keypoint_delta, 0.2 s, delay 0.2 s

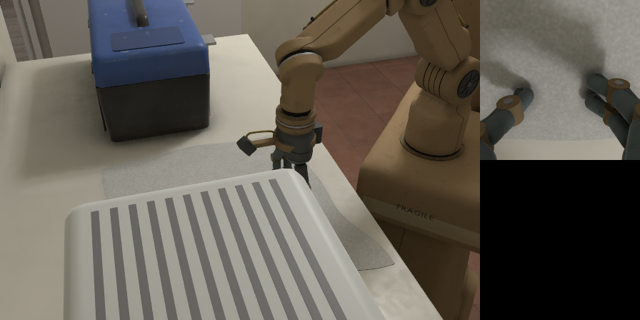R 75 552 659, -1 100 0, -32 -1 95, 40, tips 0 -28 122, 10 26 123, -10 26 123. Camera 567, -1 60 80, 100 2 0

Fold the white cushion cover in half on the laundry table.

R532501521505499497497500504t500500500i500501500m500501500
